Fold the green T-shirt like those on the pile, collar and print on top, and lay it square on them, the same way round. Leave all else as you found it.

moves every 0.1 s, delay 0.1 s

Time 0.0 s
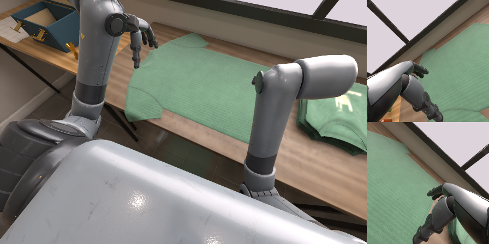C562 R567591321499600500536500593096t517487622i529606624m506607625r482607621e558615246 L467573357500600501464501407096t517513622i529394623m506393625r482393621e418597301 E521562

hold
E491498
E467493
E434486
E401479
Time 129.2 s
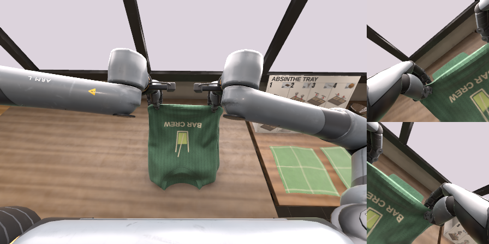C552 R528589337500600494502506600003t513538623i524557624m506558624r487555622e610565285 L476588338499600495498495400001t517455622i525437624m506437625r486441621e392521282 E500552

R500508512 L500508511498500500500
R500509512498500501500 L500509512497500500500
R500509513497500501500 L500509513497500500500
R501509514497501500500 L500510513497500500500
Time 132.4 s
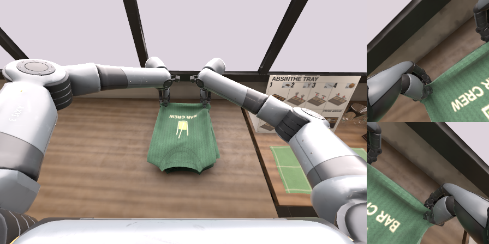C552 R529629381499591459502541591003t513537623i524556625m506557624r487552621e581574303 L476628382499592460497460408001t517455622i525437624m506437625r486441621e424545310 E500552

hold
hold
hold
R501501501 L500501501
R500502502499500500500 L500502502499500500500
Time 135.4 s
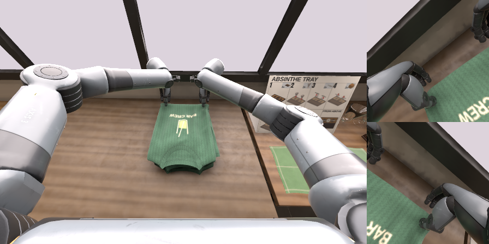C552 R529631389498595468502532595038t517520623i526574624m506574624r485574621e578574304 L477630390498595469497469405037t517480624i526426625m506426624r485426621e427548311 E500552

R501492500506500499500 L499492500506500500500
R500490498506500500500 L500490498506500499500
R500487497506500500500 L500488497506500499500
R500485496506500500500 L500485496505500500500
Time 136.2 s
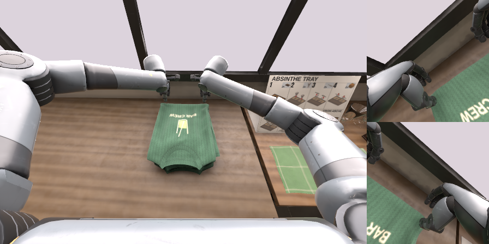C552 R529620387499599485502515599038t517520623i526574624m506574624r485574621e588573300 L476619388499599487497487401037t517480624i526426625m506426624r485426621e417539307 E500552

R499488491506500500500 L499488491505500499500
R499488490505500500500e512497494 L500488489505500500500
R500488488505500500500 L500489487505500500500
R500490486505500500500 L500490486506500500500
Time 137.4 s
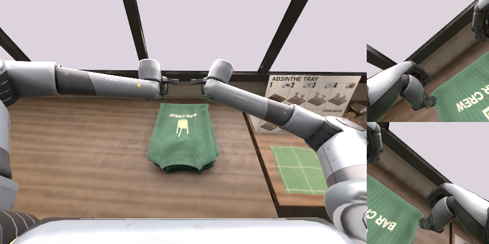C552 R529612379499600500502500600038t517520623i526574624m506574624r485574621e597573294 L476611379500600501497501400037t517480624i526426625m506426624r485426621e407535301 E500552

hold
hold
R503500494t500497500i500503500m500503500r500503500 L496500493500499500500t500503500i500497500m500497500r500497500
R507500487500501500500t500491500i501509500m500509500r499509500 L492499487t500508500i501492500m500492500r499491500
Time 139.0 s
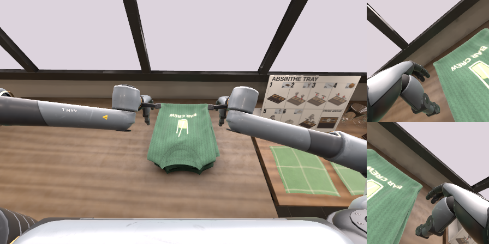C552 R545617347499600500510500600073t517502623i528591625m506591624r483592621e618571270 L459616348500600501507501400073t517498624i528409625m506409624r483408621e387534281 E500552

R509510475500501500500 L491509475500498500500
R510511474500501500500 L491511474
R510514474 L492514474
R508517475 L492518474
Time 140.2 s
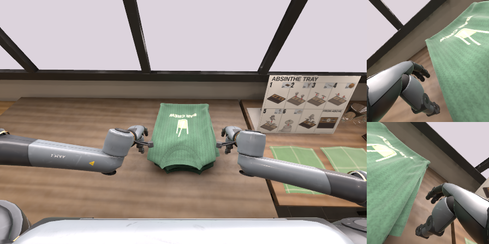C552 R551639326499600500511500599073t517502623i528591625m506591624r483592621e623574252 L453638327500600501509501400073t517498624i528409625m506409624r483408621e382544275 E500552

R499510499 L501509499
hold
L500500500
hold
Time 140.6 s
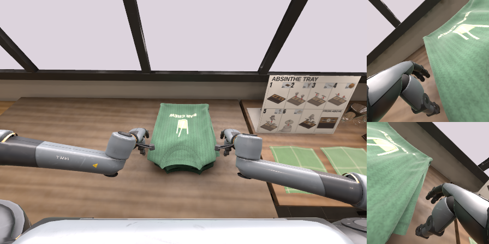C552 R551642326499600500511500599073t517502623i528591625m506591624r483592621e623575253 L453640327500600501509501400073t517498624i528409625m506409624r483408621e382546276 E500552

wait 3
L500501501
hold
L500500500
hold
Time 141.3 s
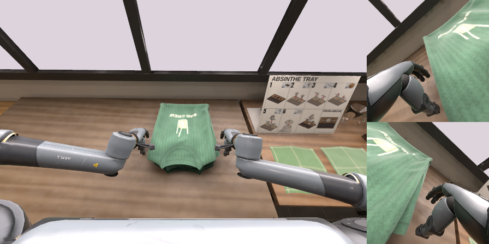C552 R551642326499600500511500599073t517502623i528591625m506591624r483592621e623575252 L453641327500600501509501400073t517498624i528409625m506409624r483408621e383546276 E500552

hold
R498500500 L501500500
R497500500 L503501500
R496500500 L505502500
R496500500 L505502500
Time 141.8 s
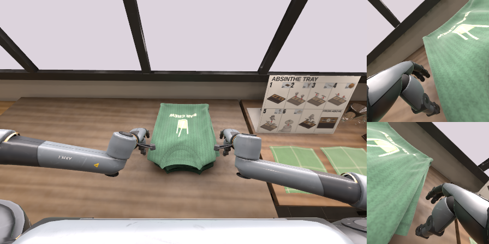C552 R550642326499600500511500599073t517502623i528591625m506591624r483592621e623575253 L454641327500600501509501400073t517498624i528409625m506409624r483408621e383546277 E500552

R495500500 L505501500
R495500500 L505501500
R494500500 L506501500
R494500500 L506500500
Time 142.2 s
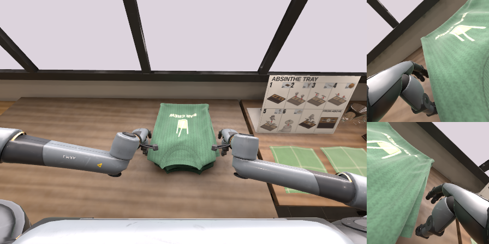C552 R547642326499600500511500599073t517502623i528591625m506591624r483592621e621578254 L457642327500600501509501400073t517498624i528409625m506409624r483408621e384548279 E500552

R494500500 L506500500
R494500500 L507499499
R494500500 L507499499
R495499500 L506498500
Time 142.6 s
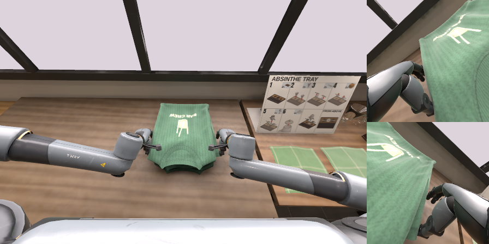C552 R545642326499600500511500599073t517502623i528591625m506591624r483592621e620580256 L460641327500600501509501400073t517498624i528409625m506409624r483408621e386549281 E500552

R495498500 L506497500
R495498500 L506497500
R495498500 L505497500
R495498500 L505497500
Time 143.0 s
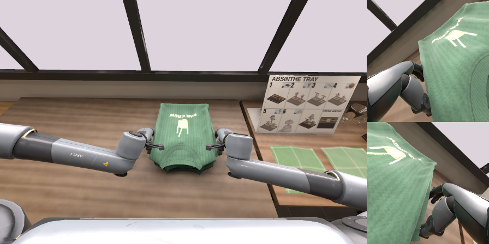C552 R543641326499600500511500599073t517502623i528591625m506591624r483592621e619582257 L462640327500600501509501400072t516498624i528409625m506409624r483408621e387550283 E500552

R496498500 L504497500
R497498500 L504497499t501500500
hold
Lt502500500
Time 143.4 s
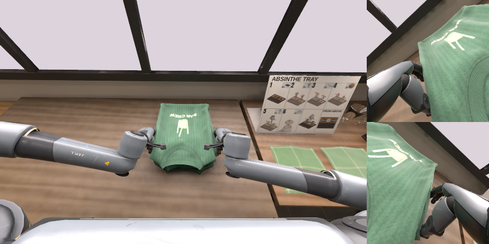C552 R542640326499600500511500599073t517502623i528591625m506591624r483592621e618582257 L463639326500600501508501400072t516498624i528409625m506409624r483408621e387550283 E500552

hold
L500500500
Lt503501500
Le498509496
Le494519489
Rt500500501 Le493525485
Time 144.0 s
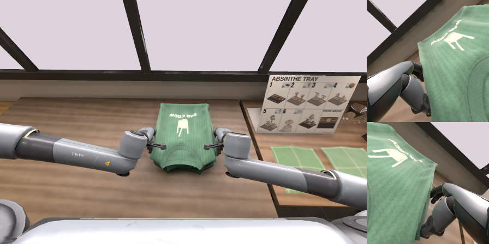C552 R541640326499600500511500599073t516502623i528591625m506591624r483592621e618582257 L463639326500600501508501400073t516498623i528409625m506409624r483408621e386553281 E500552

R499500499i500500501 Le494526484
Le495528483
Rt501500500 L501500500e496528483
Rt501503500i500497500m500498500r500496500 Le498528483
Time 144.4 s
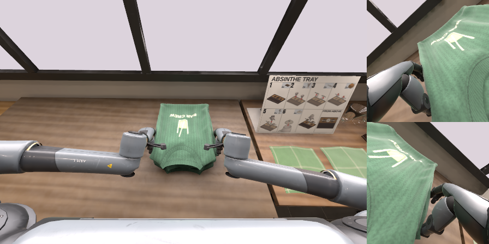C552 R541640326499600500511500599072t516502624i528592625m506591624r483592621e618582257 L463639327500600501508501400073t517498623i528409625m506409624r483408621e384562276 E500552

Rt501513500i499492500m500495500r501494500 Le499528482
Rt502523499i499486500m500493500 Lt503500500e501529481
Rt502522499i499486500m500493500r500496500 Le503531480
Rt501512498i499489499m500493499r501494500 Le505532479
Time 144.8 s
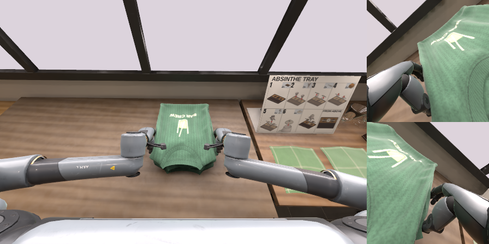C552 R541640326499600500511500599046t517521624i527583625m506585624r484586621e618582257 L463639327500600501508501400073t517498623i528409625m506409624r483408621e383577266 E500552

Ri499490499m500491500r501489500 Le508533478
Ri499491499m500491500r501487500 Le511534476
Rt499495501i500495500r501490500 Le514535475
Rt499492501i500498500r501493500 Lt502499501e518535475
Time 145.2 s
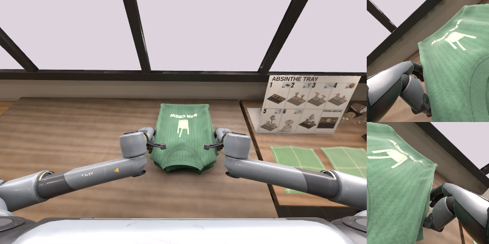C552 R542640326499600500511500599034t518524623i526576625m506575624r485573621e618582257 L463639327500600501508501400073t517499623i528409625m506409624r483408621e387591255 E500552

Rt499494501i500498500m500498500r500495500 Le522535474
Le526534474
Le529533474
Lt501497500i500502500m500501500r500504500e533532474
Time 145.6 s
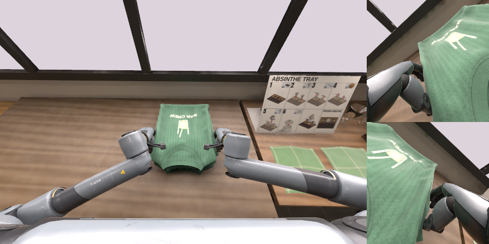C552 R541640326499600500511500599039t517518623i526576625m506573624r486568621e618582257 L463639327500600501508501400073t517498624i528409625m506409624r483408621e394601247 E500552

Lt501490500i500506500m500503500r501506500e537529474
Lt501483500i499509500m500505500e540526475
Lt501486500i499508500m500506500r500504500e542523477
Rt500501500 Lt501492500i500506500m500506500r500506500e545520478
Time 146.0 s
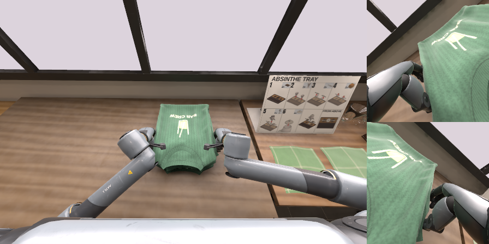C552 R541640326499600500511500599039t517518623i526575625m506573624r486568621e618583258 L463639327500600501509501400054t517485624i527417625m506413624r484414621e413616233 E500552

Lt501497499i500505500m500507500r501509500e547516479
R501500500t500499500i500499500m500501501r500501500 L499500500t501500500i500502500m500504500r501507500e542511483
R506500500t500490501i501509501m500511502r499512502 L494500500t500509501i501493501m500495501r500495501e523505489
R511499499t500476501i502523501m500525502r497529502 L489499500t500523500i502480500m500481501r498479501
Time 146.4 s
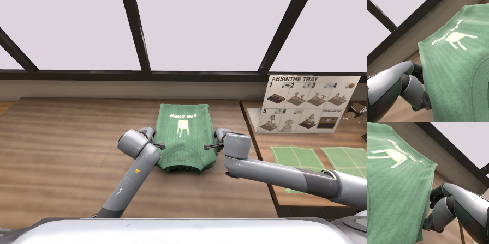C552 R542640326499600500511500599042t517517624i526576625m506575625r485570622e619582257 L462639327500600501509501400050t517485624i527419625m506418625r485421622e428621225 E500552

R514498500t501472499i503528499m500526501r497529501 L486498500t500528498i502477499m500476500r498474500
R516498500t500478497i502519498m500524498 L485497500m500481499r498480498
R516498500i501510497m500513498r499515497 L484496500i501491498r499490498
R514496500 L485495500
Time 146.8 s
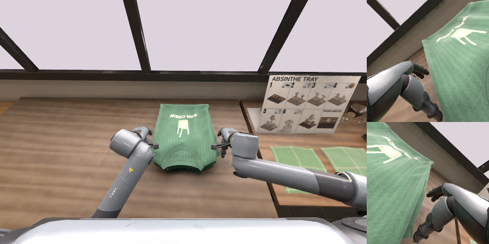C552 R549639326499600500511500599096t517489622i529604624m506605625r483600623e622576253 L455638327500600501508501400096t517512622i529396624m506394625r482395621e426620224 E500552

R511493500e506483497 L486492501
R509489500 L486489501
R508485500 L487484500
R507482499 L488481499
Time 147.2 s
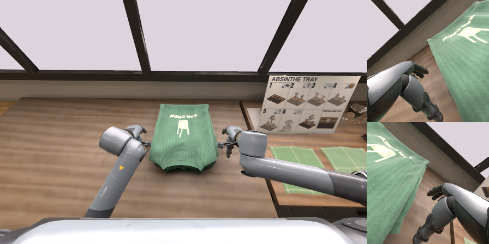C552 R553635326499600500511500599096t516487622i529606623m506607625r482607621e625569251 L449634327500600501509501400096t517513622i529394623m506393625r482394621e424619224 E500552

R505482499 L491482499
R497484500500498500500e498516490 L492485500
R498484501500499500500e485562469 L493485501
R506483501e467589455 L492484500
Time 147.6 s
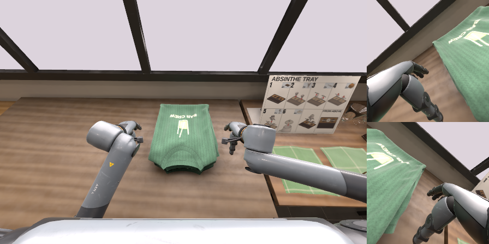C552 R553627326499600500509500600096t517487622i529606623m506607625r482607621e624577245 L446626327500600501509501400096t517513622i529394623m506393625r482394621e423619226 E500552

R511482500500502499500e448590458 L491482499
R510481499e431582469 L490481500
R507481500500499499500e418570482 L489480501500502501500e504502512
R506481500500497499500e414554495 L488481501500503500500
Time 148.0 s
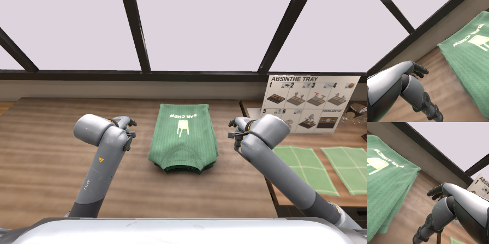C552 R557619326498600500510500600096t516487622i529606623m506607625r482607621e596611232 L441618327499600502507502400096t517513622i529394623m506393625r482394621e422620231 E500552

R506481500500497499500e419538507 L489481501500503500500e505503514
R505481500500497499500e428523515 L489481501500503501500e517505517
R504482500500497499500e441512519 L490482500500503500500e532508519
R504483500500497499500e453505521 L491483500499502500500e536506521
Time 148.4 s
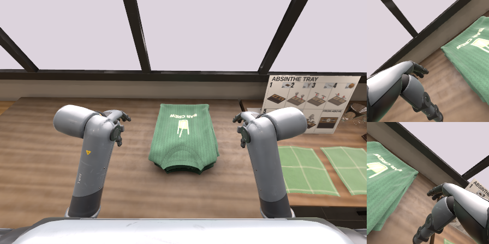C552 R560611326499600500505500600096t516487622i529606623m506607625r482607621e566623236 L437610327500600502503502400096t517513622i529394623m506393625r482393621e430622237 E500552

R504484500500497499500e463501521 L492485500499502500500e529503521
R503485501e472499521 L493486500500502501500e521501519
R502487501500498499500e478498519 L493488500500502501500e515500517
R502490500e484498515 L495491500e510499514
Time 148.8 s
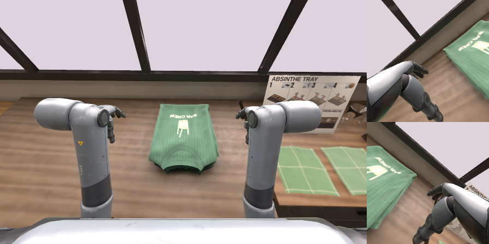C552 R561605326499600500502500600096t516487622i529606623m506607625r482607621e553623244 L433604327500600501500501400096t517513622i529394623m506393625r482393621e440623245 E500552

R501495499499499500500e492498508 L497495500
L499498500500500500500
R500500500
hold
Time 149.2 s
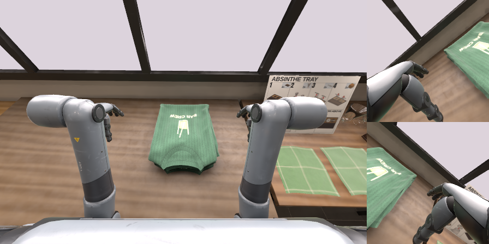C552 R562604326499600499501501600096t516487622i529606623m506607625r482607621e550622246 L433603327500600501499501400096t517513622i529394623m506393625r482393621e441622247 E500552

hold
hold
hold
hold
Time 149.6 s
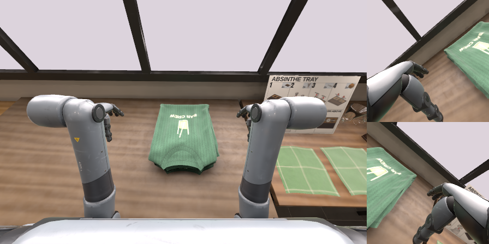C552 R562604326499600499501501600096t516487622i529606623m506607625r482607621e551622246 L433603327500600501499501400096t517513622i529394623m506393625r482393621e441622247 E500552

hold
hold
hold
hold
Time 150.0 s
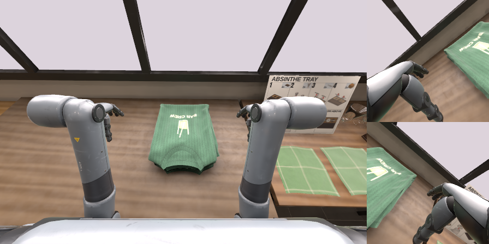C552 R562604326499600499501501600096t516487622i529606623m506607625r482607621e551622246 L433603327500600501499501400096t517513622i529394623m506393625r482393621e441622247 E500552

done
